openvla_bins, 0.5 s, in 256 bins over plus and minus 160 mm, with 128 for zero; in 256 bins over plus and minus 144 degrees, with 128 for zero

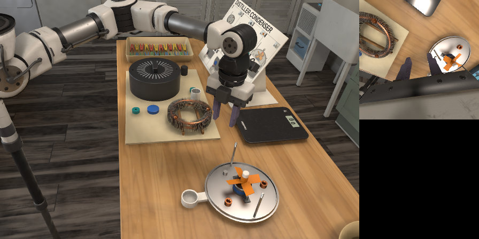R 122 -3 795, -5 78 63, 81 39 -43, 41. Base. Camera 632, 5 -77 -63

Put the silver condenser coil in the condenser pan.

102 99 201 128 129 129 94 128 128 128
